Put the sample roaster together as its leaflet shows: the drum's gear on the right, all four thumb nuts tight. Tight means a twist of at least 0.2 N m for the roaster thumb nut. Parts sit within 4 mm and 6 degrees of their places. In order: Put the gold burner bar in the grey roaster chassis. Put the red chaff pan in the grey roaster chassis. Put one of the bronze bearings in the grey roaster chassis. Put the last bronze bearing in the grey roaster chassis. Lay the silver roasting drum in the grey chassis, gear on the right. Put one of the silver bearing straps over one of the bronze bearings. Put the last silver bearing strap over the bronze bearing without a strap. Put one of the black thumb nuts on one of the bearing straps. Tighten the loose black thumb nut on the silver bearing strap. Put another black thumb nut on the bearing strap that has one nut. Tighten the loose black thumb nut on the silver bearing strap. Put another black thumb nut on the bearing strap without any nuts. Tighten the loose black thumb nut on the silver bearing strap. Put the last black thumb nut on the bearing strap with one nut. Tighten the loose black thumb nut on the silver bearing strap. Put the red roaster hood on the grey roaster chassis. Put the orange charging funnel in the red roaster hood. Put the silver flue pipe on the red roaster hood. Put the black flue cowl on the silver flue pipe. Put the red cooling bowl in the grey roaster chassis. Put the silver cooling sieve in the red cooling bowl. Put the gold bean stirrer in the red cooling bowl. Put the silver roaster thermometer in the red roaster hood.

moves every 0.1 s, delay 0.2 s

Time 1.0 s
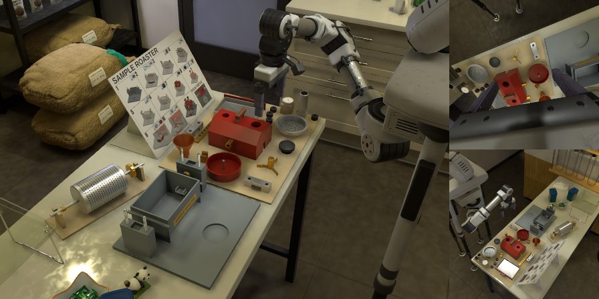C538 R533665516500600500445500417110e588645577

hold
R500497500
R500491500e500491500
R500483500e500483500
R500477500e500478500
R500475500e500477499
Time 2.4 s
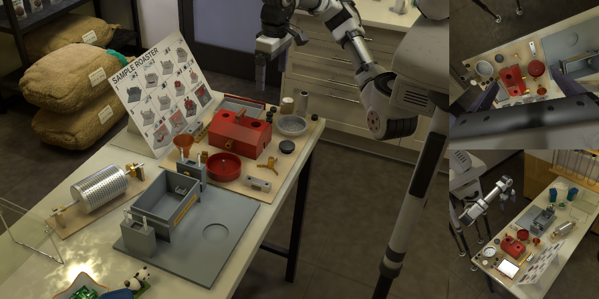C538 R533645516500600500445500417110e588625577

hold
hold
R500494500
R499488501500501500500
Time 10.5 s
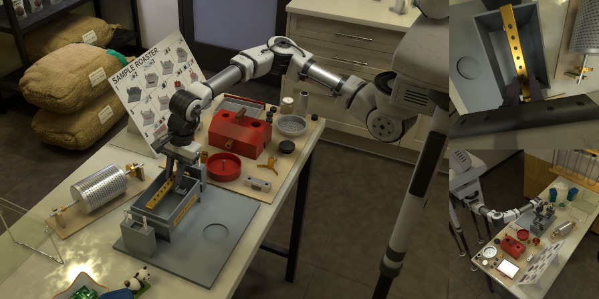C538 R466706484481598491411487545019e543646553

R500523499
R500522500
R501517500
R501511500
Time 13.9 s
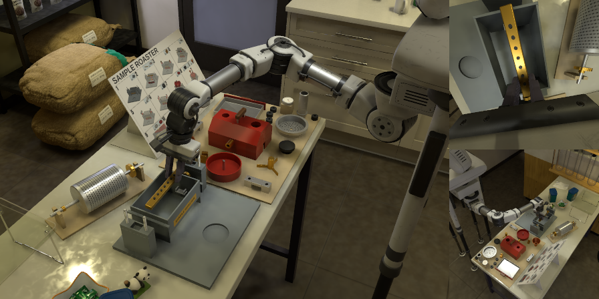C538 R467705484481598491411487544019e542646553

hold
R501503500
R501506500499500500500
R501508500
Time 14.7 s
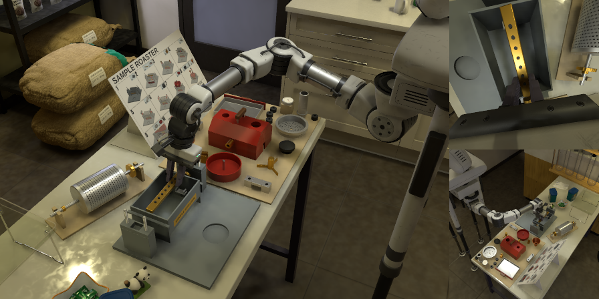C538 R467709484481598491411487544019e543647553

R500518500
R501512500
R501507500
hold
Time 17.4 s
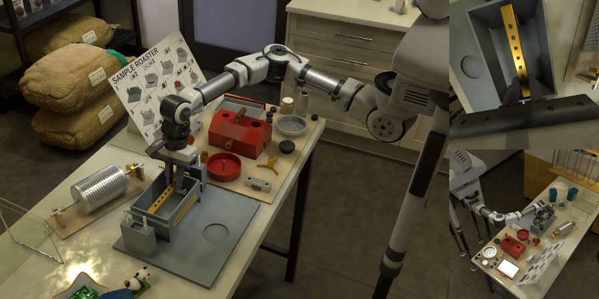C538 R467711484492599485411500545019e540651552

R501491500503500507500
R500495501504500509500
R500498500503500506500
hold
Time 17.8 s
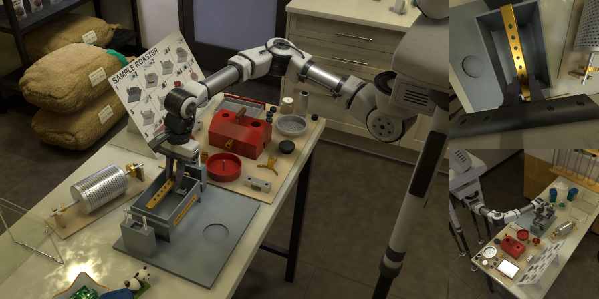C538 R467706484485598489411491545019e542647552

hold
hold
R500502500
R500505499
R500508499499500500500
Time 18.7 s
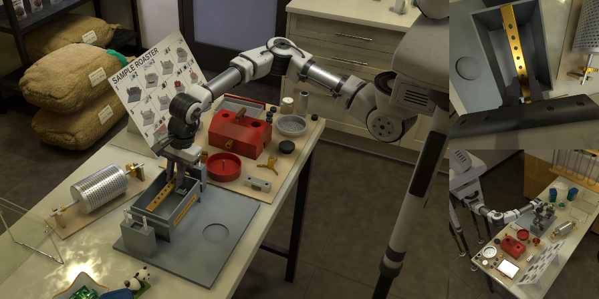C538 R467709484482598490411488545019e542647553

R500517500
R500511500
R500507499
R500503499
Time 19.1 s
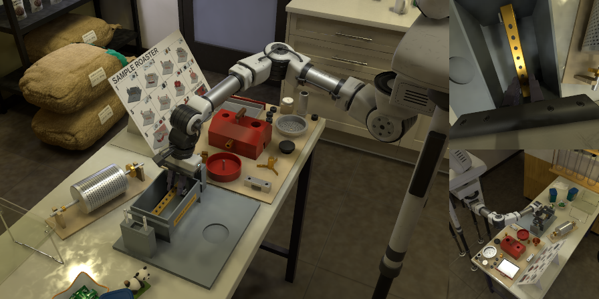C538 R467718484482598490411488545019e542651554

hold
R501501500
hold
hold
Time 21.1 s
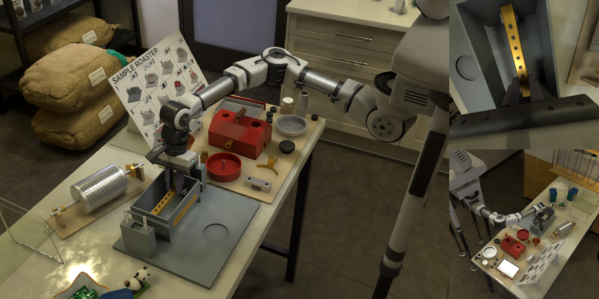C538 R467715484493598484411501545019e540654552

R499483500
R500484500501500502500
R501487500502500504500
R500492500503500508500
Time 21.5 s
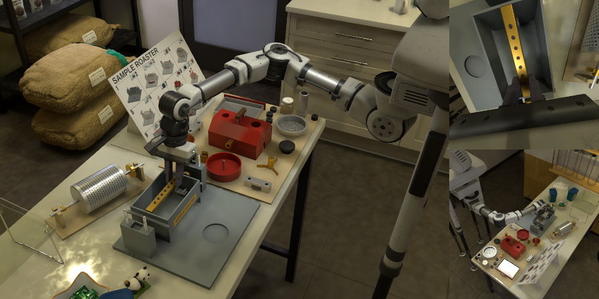C538 R467708484493598484411501545019e540650552

R500496500504500510500
R500499500503500506500
R500499500
hold
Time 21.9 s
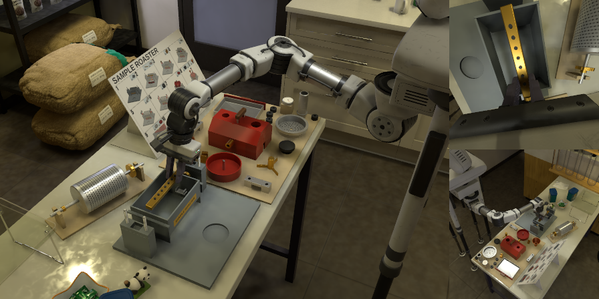C538 R467705484482598490411488545019e543646553

hold
R500502500
R500505500
R500508500
R501510500
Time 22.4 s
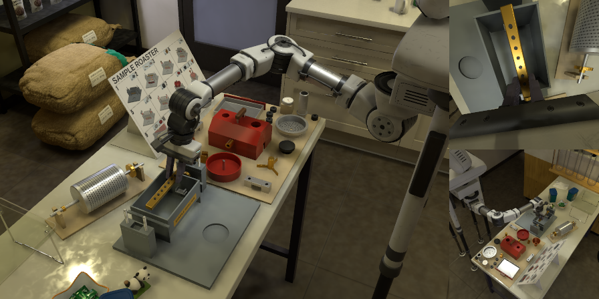C538 R467705484481598490411488545019e543645553

R501517500
R500524500
R500524500
R500517500
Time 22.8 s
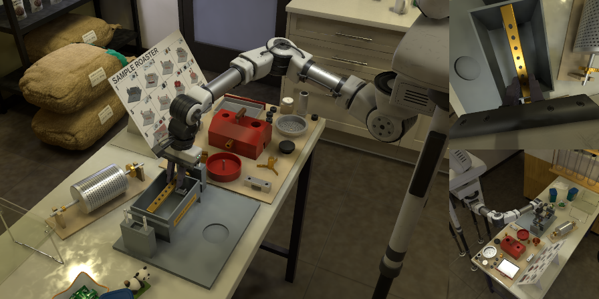C538 R467710484481598490411488545019e542648553

R500510500
R500506499
R500503499
R500501500
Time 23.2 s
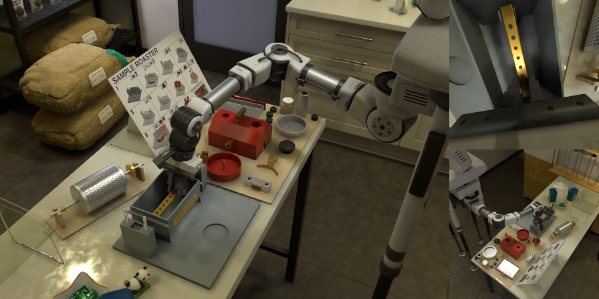C538 R467719484482598490411488545019e542652554

R501501500
hold
R501502500499500499500
R500502500499500497500
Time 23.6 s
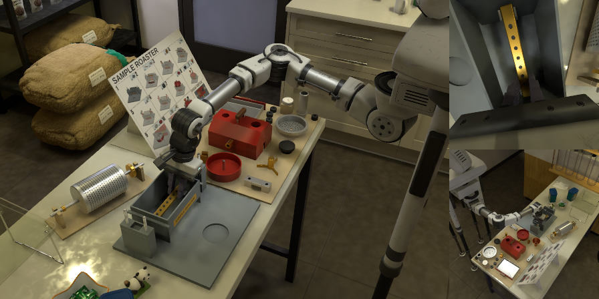C538 R467719484481598490411488545019e542652554

R500502501499500495500
R501503501498500494500
R500503500497500493500
R499503500497500494500
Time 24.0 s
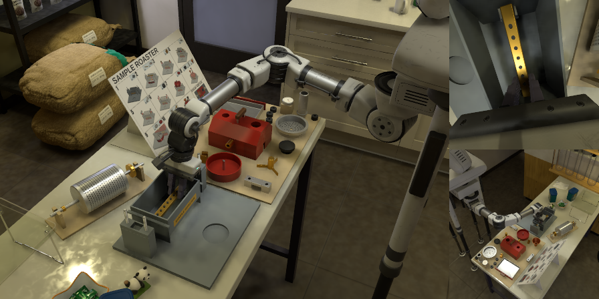C538 R467720484486598487411493545019e541653554

R499503500498500496500
R499502501
hold
hold
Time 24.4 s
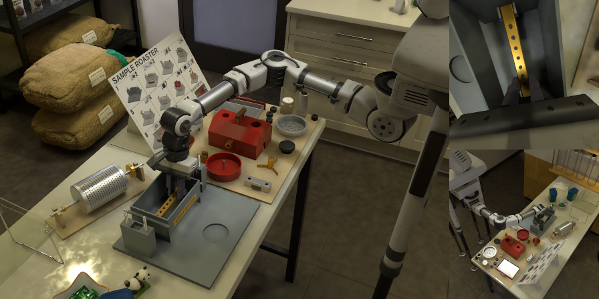C538 R467721484494598484411502545019e540656552

R499503501500500500518
hold
hold
hold
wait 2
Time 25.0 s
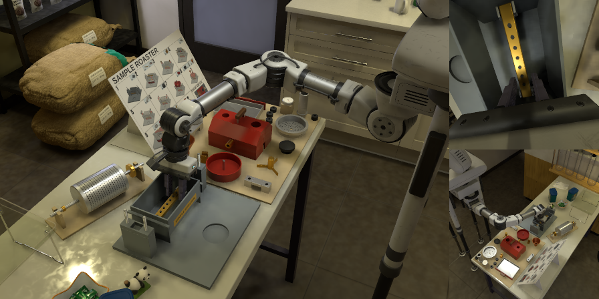C538 R467722484494598484411502545037e540657552

hold
hold
R500493500
R500483500
R501469502
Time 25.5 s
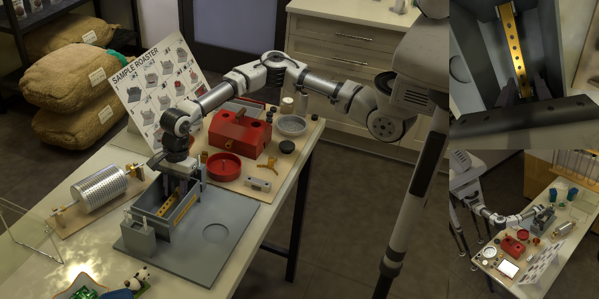C538 R467722484494598484411502545037e540657552

R501457505
R504449514
R509448524499500501519
R515455536
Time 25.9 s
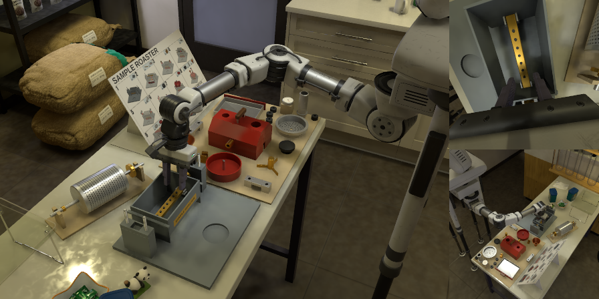C538 R467709485494598484411502545037e541651552

R519466545498500500500
R520479551498499500500
R522490554498499501500
R523499555
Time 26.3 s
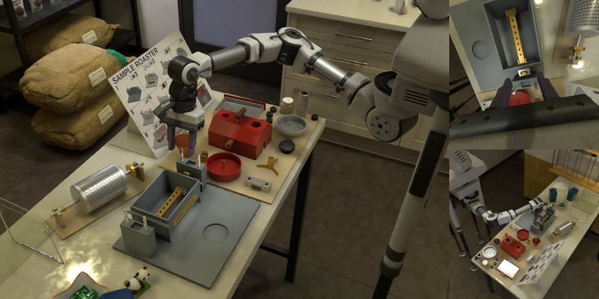C538 R473690500492598482411501545056e552642562

R523505555499499500500
R522510556498499501500
R522514558
R522515557498499500500
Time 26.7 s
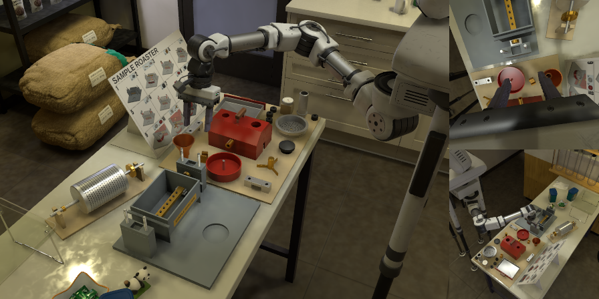C538 R483688524491597480410501544056e569644576

R521515556498499500500
R521515555
R522515555499500501500
R524514555498499501500
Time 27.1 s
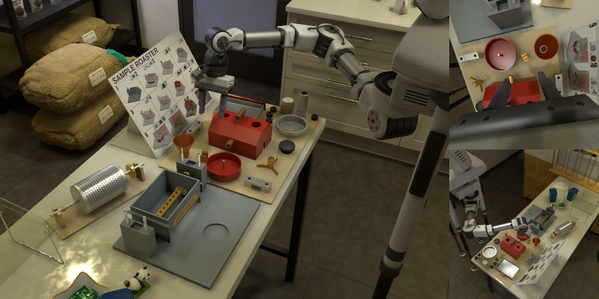C538 R493694549490597476409501542056e586651586

R524512555498499501500
R523512555
R522513554499500501500
R521514554498500501500
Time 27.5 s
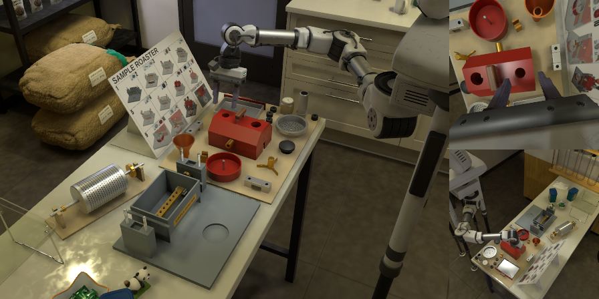C538 R504700573488596473409500542056e600657590

R521516554498499501500
R522519554
R522520553499500500500
R519521549499500501500
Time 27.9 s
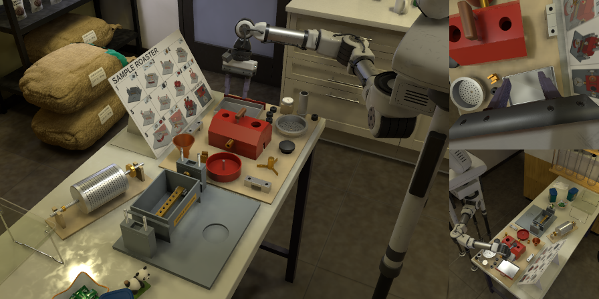C538 R514707597487595471409500541056e608662592

R515521541
R509519526500500500500
R504514512
R501508504
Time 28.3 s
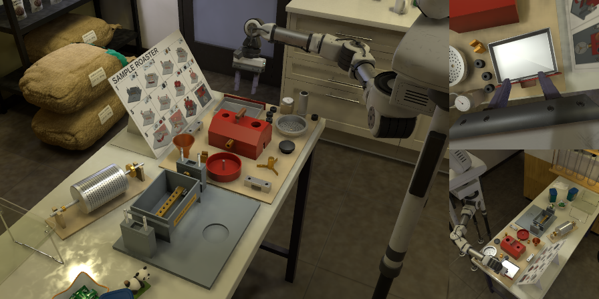C538 R522716618486594469409500541056e609667592

hold
R500500500
hold
R500500500
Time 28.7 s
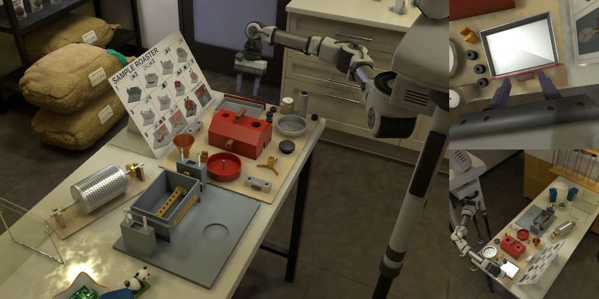C538 R524720621486594469409500541056e609669592

R500504502500499500500
R501509504
R500516502
R500520500
R499517498
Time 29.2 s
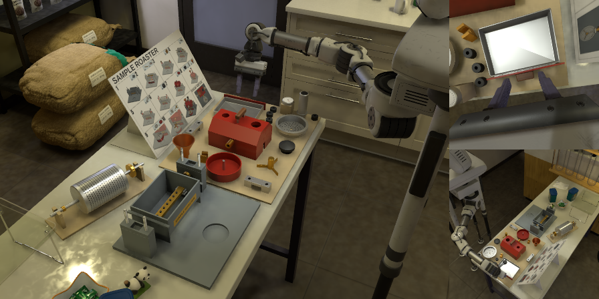C538 R524722622486594469408500540056e608670592

R499512498
R499506499
hold
hold
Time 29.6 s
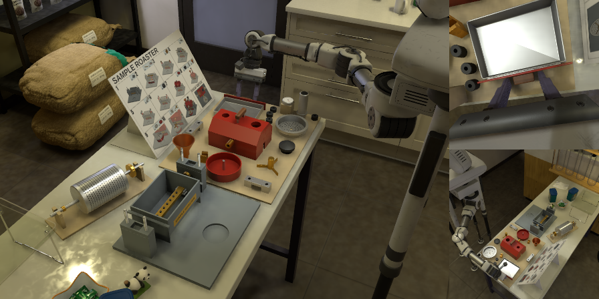C538 R523729621487594469408500540056e608673591

R500500500500500500460
R500500500500500500460
R500500500500500500460
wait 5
R500500500500500500460
hold
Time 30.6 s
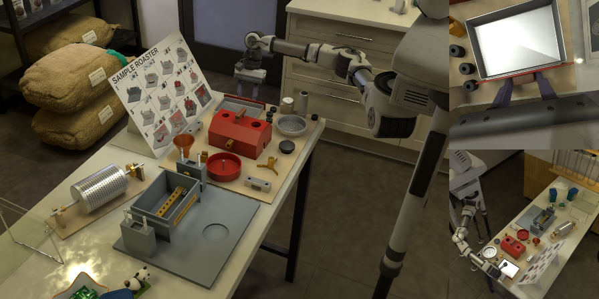C538 R523729621486594469408500540041e608674591

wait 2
R500493500
R500484500
R500468500
R501455500
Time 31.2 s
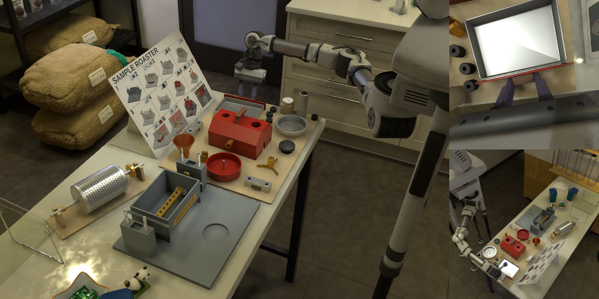C538 R523728621487594469408500540039e608673591

R500446496499501500500
R499443488499503500500
R498449474499507500500
R498459460499510500500
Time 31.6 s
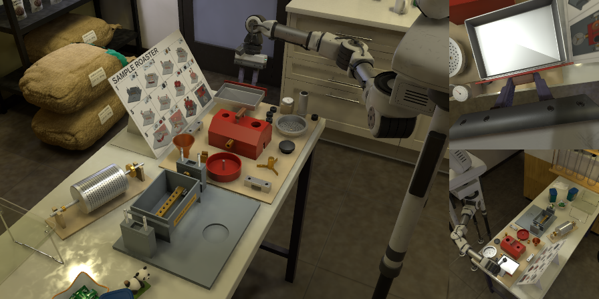C538 R524711621486594469408500540039e608664592

R496474449499513500500
R494486443499515501500e525488498
R494494440499516501500e520490498
R494495439499516500500
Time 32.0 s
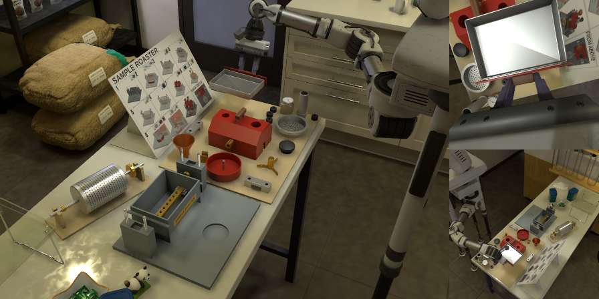C538 R522693605482594472415500553039e616656591

R493495438499515500500
R493495437499515501500
R494496438499516501500
R495496439499516500500
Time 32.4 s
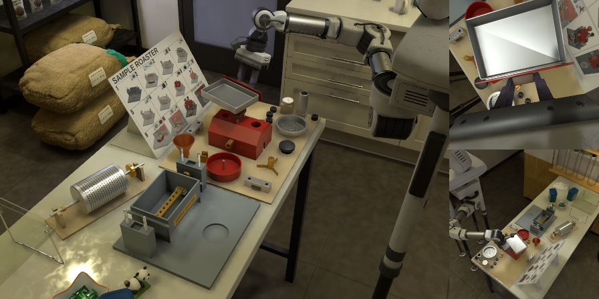C538 R519690578476594477431500572039e622650590

R495497439499515500500
R495496439499515501500
R495495439499516501500e477477493
R495494439499516501500e466488495
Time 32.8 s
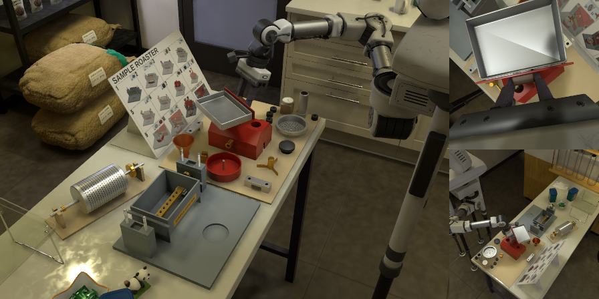C538 R516689552471594484450500587039e619641588

R495494439499515500500e455499496
R495495440499515500500e447503494
R495495439499516501500e440505489
R495495439499516501500e434505481
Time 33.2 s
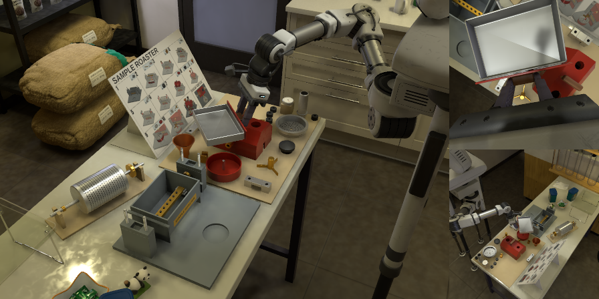C538 R514687525468594491472500596039e605634585

R495495440499515501500e434499471
R495495441499515501500e435498464
R495496441500516501500e433504457
R495497441500516500500e438499449
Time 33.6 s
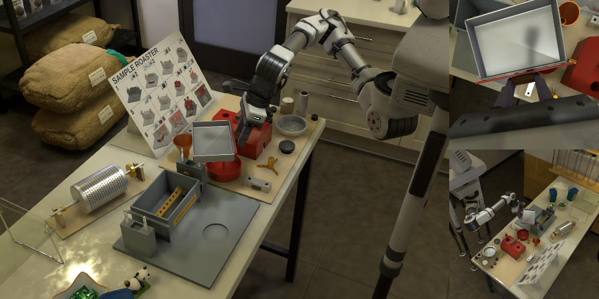C538 R511685499466594498496500600039e577635578

R495500440499515500500e449490443
R496504441499515501500e453499441
R497516448500513501500e459510446
R498530458500510501500e469513455
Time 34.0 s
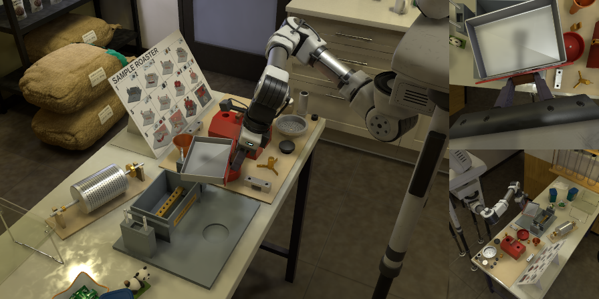C538 R509684473467594507520500598039e550633556

R500541474499507501500e480516470
R501546487e488517485
R501538495499501500500e493515495
R501524499e496511497
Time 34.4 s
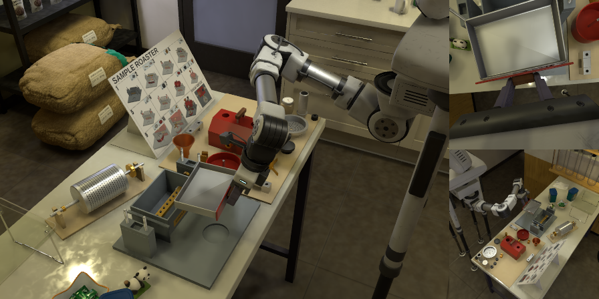C538 R508696454468594513536500593039e536639537

R501515500
R500511500
R500510500
R499510501
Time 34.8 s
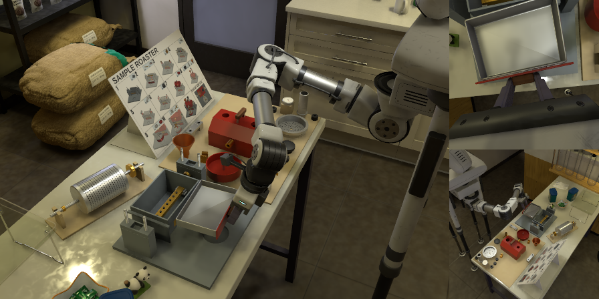C538 R508709453468594512537501593039e533644536

R499510501
R500510500
R500510500501500501500
R500510500
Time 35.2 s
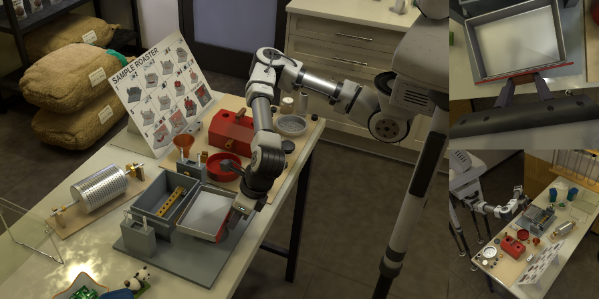C538 R508713453468594512537501593039e533647536

R500510500
R500510500500500500500
R501510500
R501510500
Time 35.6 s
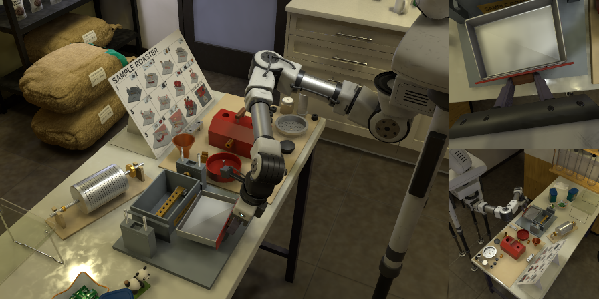C538 R508718453468594513537500593039e532649535

R500510500
R500510500
R500509500
R500507500
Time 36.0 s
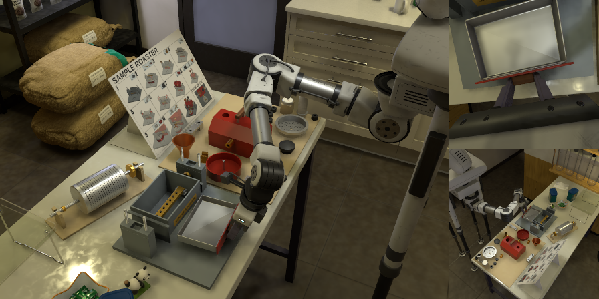C538 R508723453468594513537500593039e531651534

R500504500
hold
hold
hold
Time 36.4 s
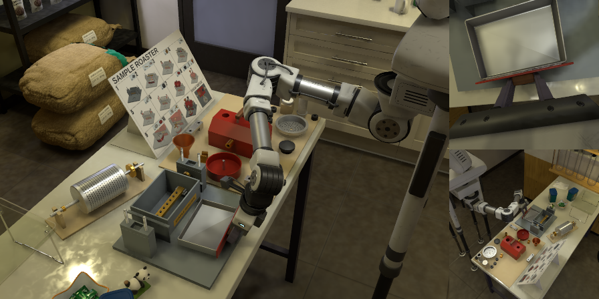C538 R508726453468594512537500593039e531653534

R496500502
R492502504
R491501504
R493500504
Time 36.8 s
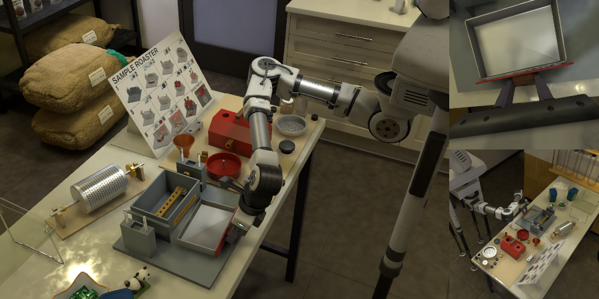C538 R507727454468594512537500593039e531653534

R497499505
R500499506
R500499506
R499499504500501501500
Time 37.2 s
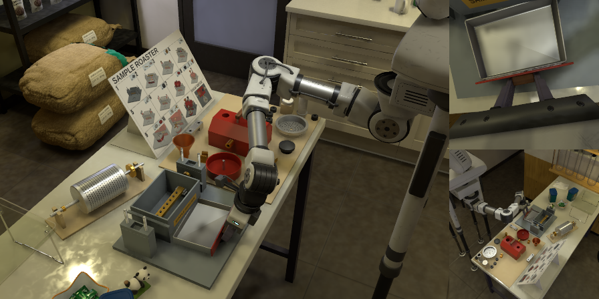C538 R504727456468594512537500593039e531653536

R495499502500503501500
R491499501501506501500
R488499500501507501500
R488499499500507501500
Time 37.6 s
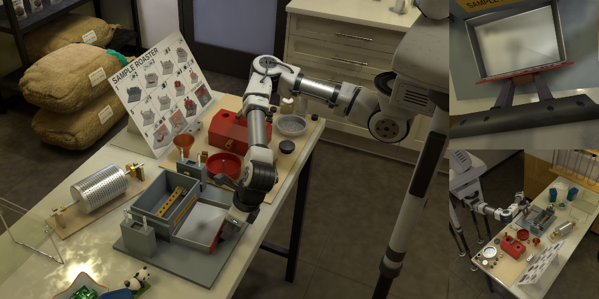C538 R503727457468594513538500593039e532653537

R492499500
hold
hold
hold
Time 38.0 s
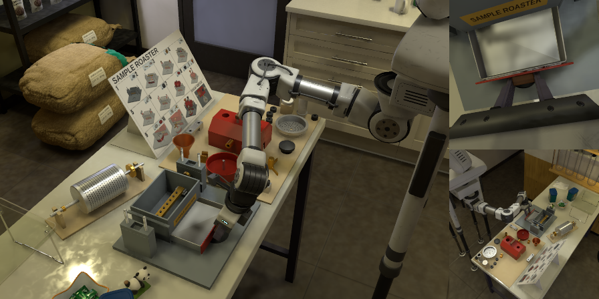C538 R499727456469594515544500590039e531654535

R494499503
R487500506
R481500510
R477500512
R474499512
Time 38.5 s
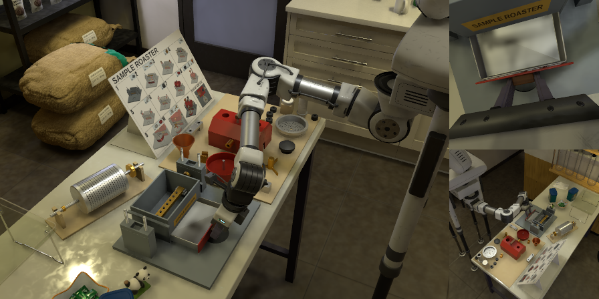C538 R496727458469594515544500590039e531654536

R473499512
R477499511
R481500508
R486501506
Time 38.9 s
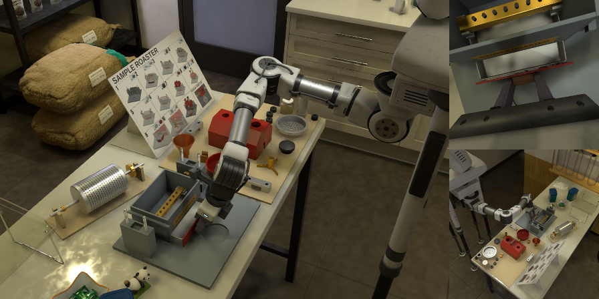C538 R486727463469594515545500589039e532655538

R491501504
R495500502
hold
hold
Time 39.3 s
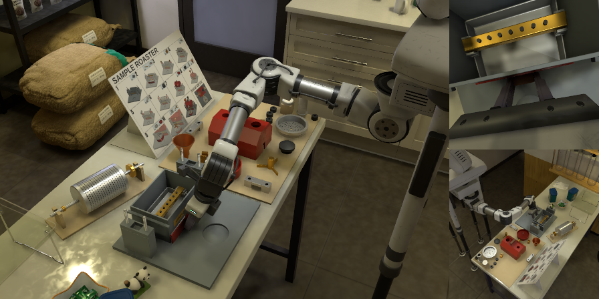C538 R479728466469594515545500589039e532655539

R500500500500500500518
hold
hold
hold
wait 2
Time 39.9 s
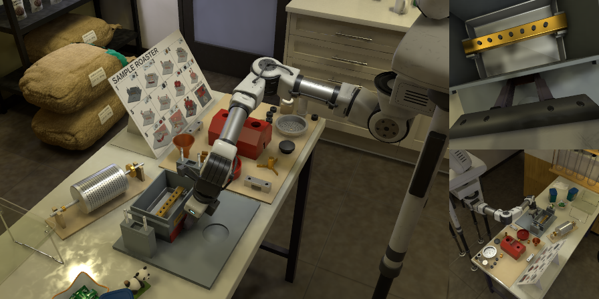C538 R479728466469594515545500589043e532655538

hold
hold
R503495498
R506490497
R507486496
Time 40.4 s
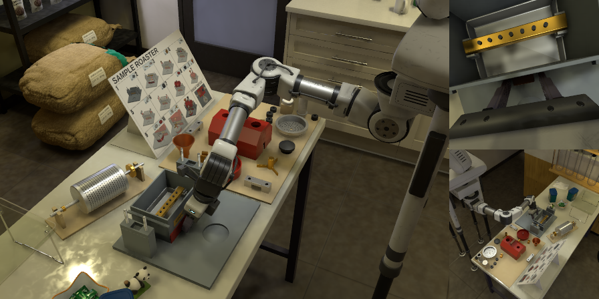C538 R479728466469594515545500589057e532655539

R506484498
R504477502
R503469507
R506461514500501500500
